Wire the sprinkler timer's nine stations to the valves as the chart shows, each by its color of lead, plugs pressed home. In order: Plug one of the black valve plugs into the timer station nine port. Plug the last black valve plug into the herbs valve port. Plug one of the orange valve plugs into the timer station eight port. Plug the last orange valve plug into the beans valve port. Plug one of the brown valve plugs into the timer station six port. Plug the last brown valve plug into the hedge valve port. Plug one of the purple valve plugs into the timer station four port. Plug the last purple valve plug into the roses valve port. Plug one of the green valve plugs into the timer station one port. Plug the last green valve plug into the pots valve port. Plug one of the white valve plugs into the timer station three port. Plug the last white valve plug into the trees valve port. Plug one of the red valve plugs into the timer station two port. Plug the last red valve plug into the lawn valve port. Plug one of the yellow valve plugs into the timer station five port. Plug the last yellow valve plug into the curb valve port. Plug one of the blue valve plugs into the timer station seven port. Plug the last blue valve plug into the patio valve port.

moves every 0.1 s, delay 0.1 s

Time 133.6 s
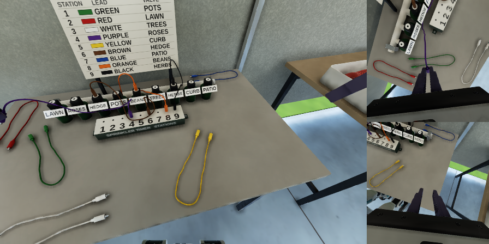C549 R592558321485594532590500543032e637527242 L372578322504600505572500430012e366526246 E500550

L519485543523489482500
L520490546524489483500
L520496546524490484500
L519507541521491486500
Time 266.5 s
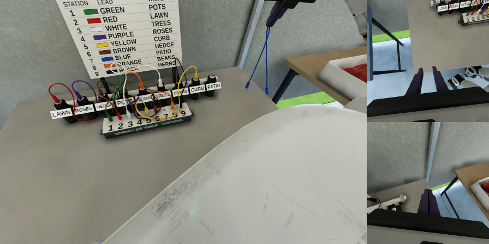C549 R579545407515574565598499479001e610539316 L372558239491594534596500527032e391528151 E459550

hold
hold
hold
hold
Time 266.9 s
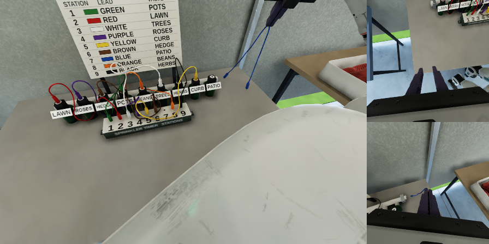C549 R579545407515574565598499479001e610539316 L372558239491594534596500527032e391528151 E459550

hold
hold
hold
hold
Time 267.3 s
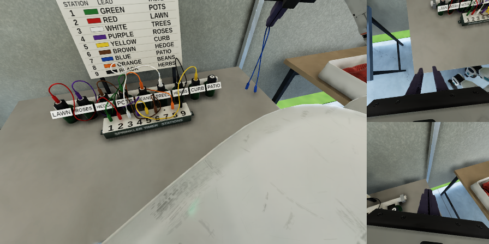C549 R579545407515574565598499479001e610539316 L372558239491594534596500527032e391528151 E459550

hold
hold
hold
hold
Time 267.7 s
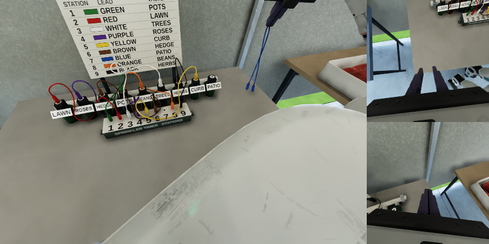C549 R579545407515574565598499479001e610539316 L372558239491594534596500527032e391528151 E459550

hold
hold
hold
hold
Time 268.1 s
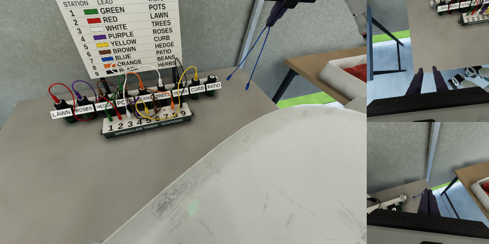C549 R579545407515574565598499479001e610539316 L372558239491594534596500527032e391528151 E459550

hold
R498500493499497500500
R496501484498494500500
R494501471496488500500
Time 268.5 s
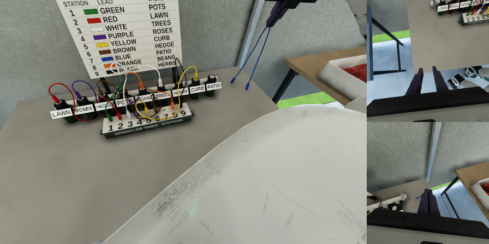C549 R578546405513575565598499482001e610539316 L372558239491594534596500527032e391528151 E459550

R492501460495483500500
R491501451493480500500e506519487
R490502447492478500500e505517487
R487503446492477499500e508509484
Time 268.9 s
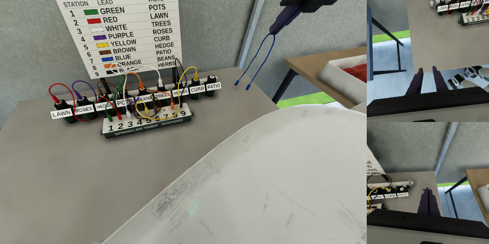C549 R575546386496580560600499508001e614546310 L372558239491594534596500527032e391529151 E459550

R487504445492477498500e509502483
R487504443491477498500e511499480
R488504442491477497500e511497480
R489505443492477496500e512495477
